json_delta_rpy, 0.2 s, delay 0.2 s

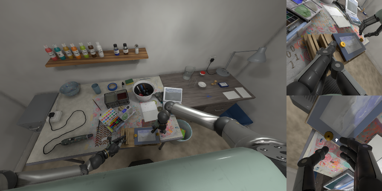R 398 -182 67, 1 0 -100, 79 61 1, 27, tips 0 -23 145, 23 22 147, 0 22 146, -23 22 147. L 359 102 72, 56 -69 -47, -54 -73 43, 0, tips 0 -22 142, 23 -3 154, 0 -34 158, -23 -8 155. Base. Head -9 52. Camera 128 -10 888, 61 -9 -78, -15 -99 0

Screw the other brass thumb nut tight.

{"right": {"position": {"x": -1.9, "y": 1.3, "z": 0.0}, "rotation": {"roll": -0.1, "pitch": 0.0, "yaw": 17.9}, "grip": 0.30, "thumb": {"thumb_x": 0.0, "thumb_y": -1.8, "thumb_z": 0.0}, "index": {"index_x": 0.0, "index_y": 1.9, "index_z": 0.0}, "middle": {"middle_x": 0.0, "middle_y": 2.2, "middle_z": 0.0}, "ring": {"ring_x": 0.0, "ring_y": 2.7, "ring_z": 0.0}}, "left": {"ring": {"ring_x": 0.0, "ring_y": -2.8, "ring_z": 0.7}}}
